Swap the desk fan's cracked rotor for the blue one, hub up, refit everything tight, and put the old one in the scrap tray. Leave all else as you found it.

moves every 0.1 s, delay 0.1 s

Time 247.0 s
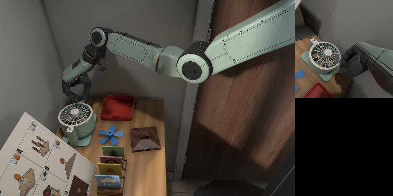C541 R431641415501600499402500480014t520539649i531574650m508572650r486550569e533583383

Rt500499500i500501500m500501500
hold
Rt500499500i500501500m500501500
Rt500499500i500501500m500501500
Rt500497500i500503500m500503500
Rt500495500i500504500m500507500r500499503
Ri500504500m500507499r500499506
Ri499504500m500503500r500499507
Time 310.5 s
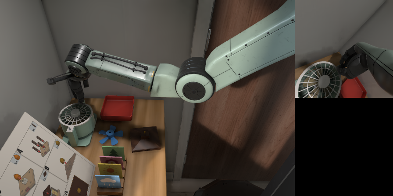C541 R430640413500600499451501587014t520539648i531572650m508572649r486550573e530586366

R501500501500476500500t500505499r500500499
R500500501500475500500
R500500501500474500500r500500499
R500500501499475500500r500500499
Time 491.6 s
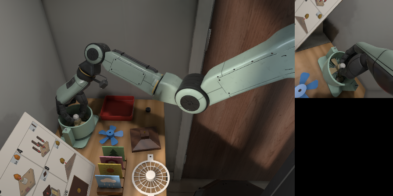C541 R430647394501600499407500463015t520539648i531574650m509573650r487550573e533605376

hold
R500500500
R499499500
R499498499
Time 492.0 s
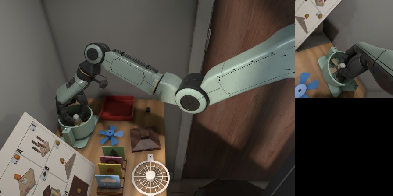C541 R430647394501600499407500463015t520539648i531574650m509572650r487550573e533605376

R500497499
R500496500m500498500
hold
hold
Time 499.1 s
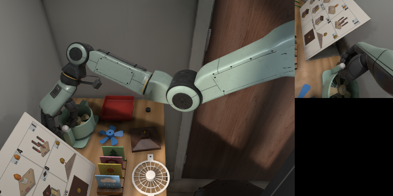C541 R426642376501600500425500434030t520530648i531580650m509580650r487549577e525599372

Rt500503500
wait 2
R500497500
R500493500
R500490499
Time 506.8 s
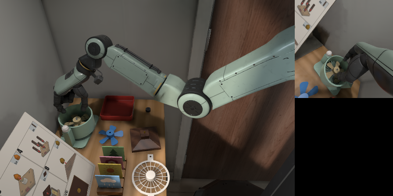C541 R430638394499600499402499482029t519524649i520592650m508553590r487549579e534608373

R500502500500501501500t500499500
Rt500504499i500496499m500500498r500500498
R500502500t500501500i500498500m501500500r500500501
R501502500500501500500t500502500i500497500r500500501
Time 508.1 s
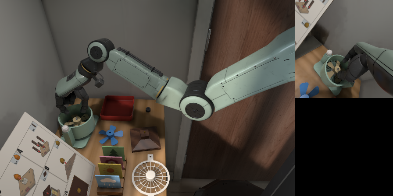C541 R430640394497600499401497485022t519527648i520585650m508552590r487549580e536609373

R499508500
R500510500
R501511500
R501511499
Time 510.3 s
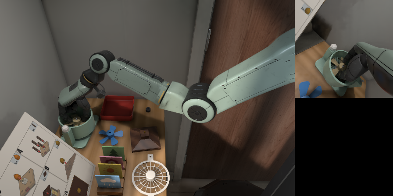C541 R430651394497600499401497485021t519528648i520584650m508552590r487549580e538611372

R500501500
R500501501
R500502501
R500501500
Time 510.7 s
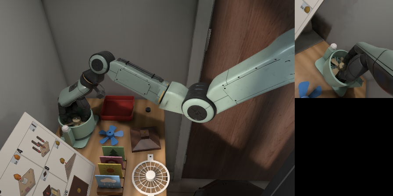C541 R429651394497600499401497485021t519528648i520584650m508552590r487549580e538611372

hold
hold
hold
Rt500503500i500496500
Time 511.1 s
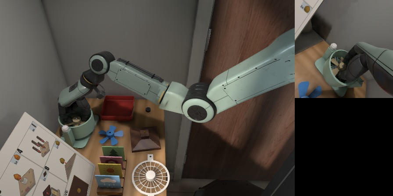C541 R429652394497600499401497485021t519528648i520584650m508552590r487549580e538611372

Rt500505500i501495500
Ri501494500
Rt500504500i501494500
Rt500499500i500494500
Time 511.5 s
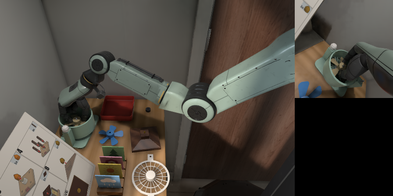C541 R429651394497600499401497485015t519532649i521579650m508552590r487549580e538611372

Ri500494500
Rt500503499i500497499
Rt501508499i501495498m500500497r500500497
Rt501507499m500499496r500500496
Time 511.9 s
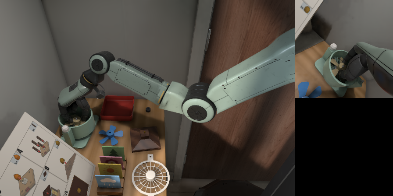C541 R429651394497600499401497485014t519531649i521576650m508552590r487549580e538611372

Ri501494499
Rm500500496r500500497
Rm500500496r500500497
Rm500500496r500500497
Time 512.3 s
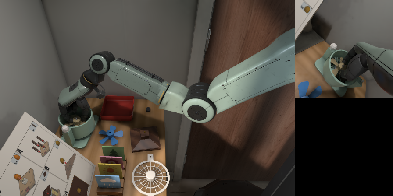C541 R429651394497600499401497485012t519532649i521576650m508552585r487549575e538611372

hold
Rm500501498r500501498
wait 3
R500499500
R500497500
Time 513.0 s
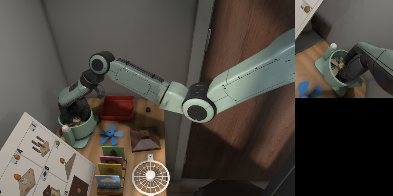C541 R429651394497600499401497485013t519532649i521576650m508553581r487550572e538611372

R500497500
R500496500
R501496499
R501496499
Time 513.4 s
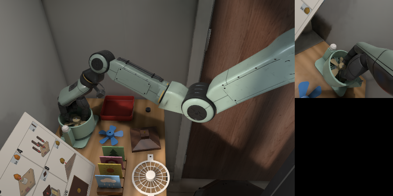C541 R430650394497600499401497485013t519532649i521576651m508553581r487550572e538611372

R500496500
R500500500
hold
hold
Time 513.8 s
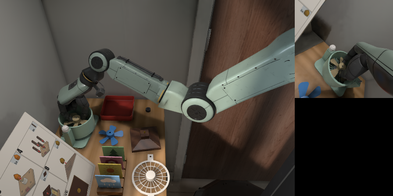C541 R430649394497600499401497485013t519533649i521576651m508553581r487550572e537611372

hold
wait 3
R500498500
R501497500
R501496500
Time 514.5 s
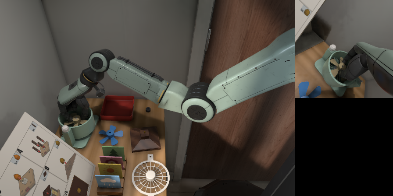C541 R430649394497600499401497485013t519533649i521576651m508553581r487550572e537611372

R500496500i501495498
R500495500
R501495500t501505499
R500496500t501504499i500496499r500500501
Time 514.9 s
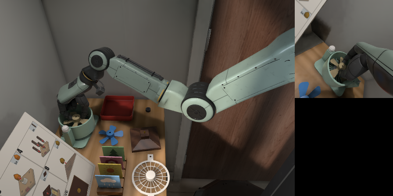C541 R430648394497600499401497485013t519533649i521577650m508553581r487550572e537611372

R500497500m500500501
R500496500
R500496500
hold
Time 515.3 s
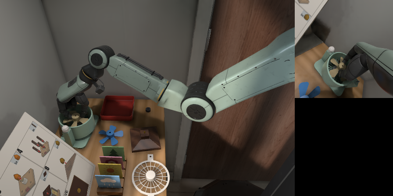C541 R430646394497600499401497485013t519533648i521577650m508553581r487550572e537610372

hold
hold
R500498500
R500496500
R500495500
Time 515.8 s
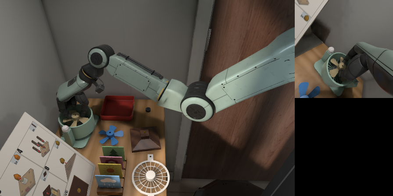C541 R430645394497600499401497485013t519533648i521577650m508553581r487550572e537610372

R500496500
R500496500
R500495500
R500495500
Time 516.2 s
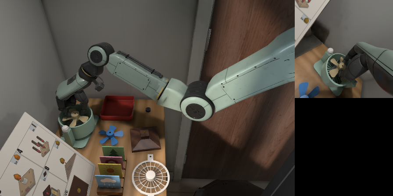C541 R430643394497600499401497485013t519533648i521577650m508553581r487550572e536610372

R501496500
R501497500
hold
hold
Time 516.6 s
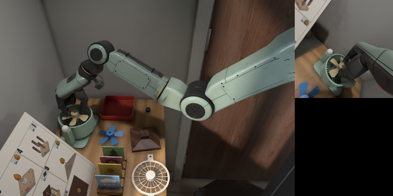C541 R430642394497600499401497485013t519533648i521577650m508553581r487550572e536610372

R500497500
R500494500
R500491500
R500489500
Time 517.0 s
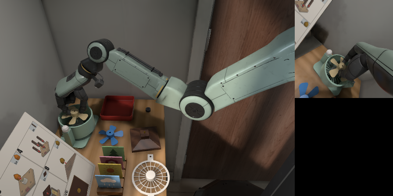C541 R430640394497600499401497485013t519533648i521577650m508553581r487550572e536609373

R501488501
R503488502
R506489505
R510492509500501500500
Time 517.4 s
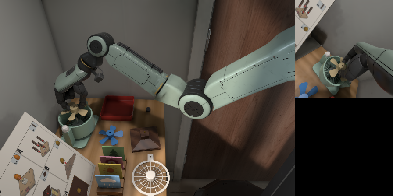C541 R431635395497600499401497485013t519533648i521577650m508553581r487550572e535608373

R514497513499502500500
R516500514499502500500
R515501514500502500500
R515500514500503500500
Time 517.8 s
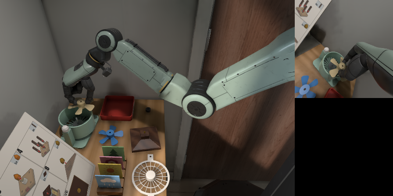C541 R437634401497600498401496488013t519533648i521577650m508553581r487550572e538610375

R516500513500503499500
R517501514500503499500
R517500516500504500500
R519500517500504500500
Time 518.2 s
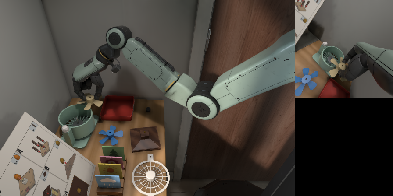C541 R444634407497600498400497493013t519533648i521577650m508553581r487550572e543613377

R520501518500504499500
R520501517500504499500
R519501516500504500500
R519501516500504500500
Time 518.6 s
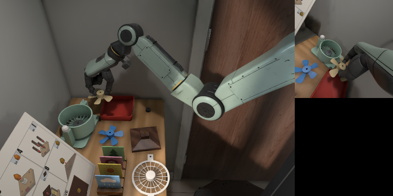C541 R453634415497600499400497499013t519533648i521577650m508553581r487550572e548616379

R519502515500504500500
R518505515500505499500
R515511513500505499500
R513517510500504500500
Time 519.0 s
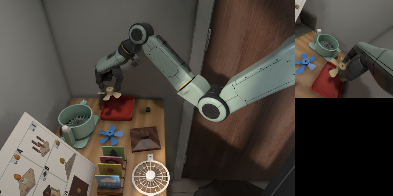C541 R461636422497600499400497507013t519533648i521577650m508553581r487550572e553618379

R509520506500504500500
R505520504500504500500
R503521503500504500500
R502520502501504500500
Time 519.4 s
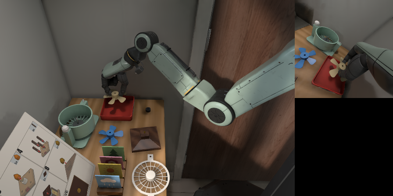C541 R464645424497600498401497513013t519533648i521577650m508553581r487550572e558621378

R502518501501504500500
R501517500500503500500
R500516500500503500500
R500515500500503500500
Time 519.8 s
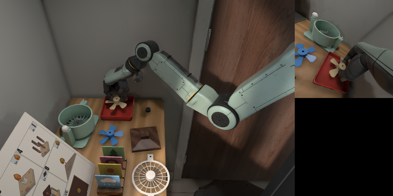C541 R465653425497600499402497518013t519533648i521577650m508553581r487550572e561623375

R500513500500503500500
R500511500
R500509499501502500500
R500508499
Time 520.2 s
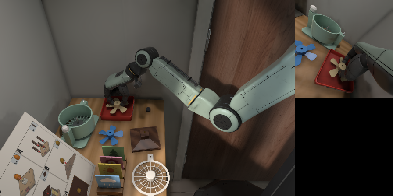C541 R465658425497600499402497522013t519533648i521577650m508553581r487550572e563624374

R500505499
hold
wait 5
R500501500
R500502500
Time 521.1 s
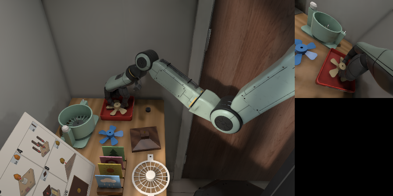C541 R465660424497600499403497523013t519533648i521577650m508553581r487550572e563625373

R500502500
R500501500
R501501499
hold
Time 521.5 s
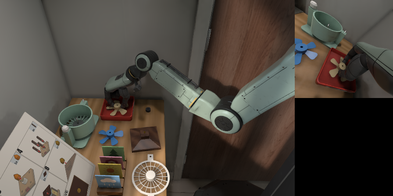C541 R465661424497600499403497523013t519533648i521577650m508553581r487550572e563625373

R500501500
R499501501
hold
R500501501
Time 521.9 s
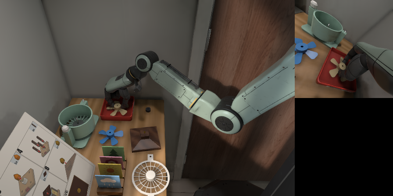C541 R465661424497600499403497523013t519533648i521577650m508553581r487550572e564625373

R500502500
R500500500
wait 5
Rt500503500i500497500
Rt500501500i500499500
Rt500499500i500501500
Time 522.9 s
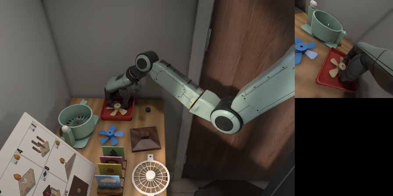C541 R465661424497600499403497523013t519532649i521577650m508553581r487550572e564625373

hold
Rt500499500i500501500
Rt500499500i500502500
Rt500495500i499505500
Rt500494500i498509500m500500503r500499503
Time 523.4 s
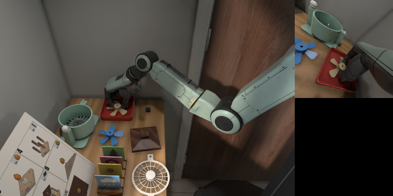C541 R465661424497600499403497523016t519531649i521579650m508553582r487550572e564625373

Rt500496500i499506500m500499504r500499505
Rt501500500m500498505r500499505
Rt500501500m500499504r500500504
hold
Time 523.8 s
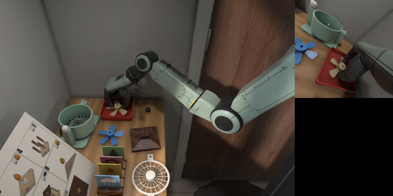C541 R465662424497600499403497523023t519526649i520586650m508551586r487548578e564625373

Rm499501502
Ri500499500
hold
Rm500501501
hold
R500498500
R501494500
R501490500
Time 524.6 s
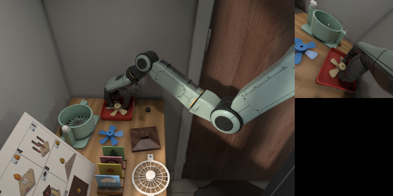C541 R465661424497600499403497523023t519527649i520586650m508552589r487549579e563625373

R501488499
R502486499499501500500
R502483499
R502483496500502500500
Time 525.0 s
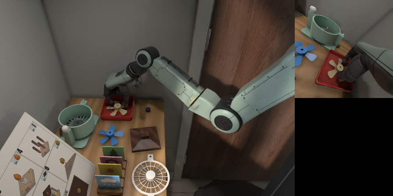C541 R465656424497600499403497523023t519527649i520585650m508552589r487549579e563625373

R501485489500503500500
R499489482500504500500
R498493478500505500500
R497497475500505500500
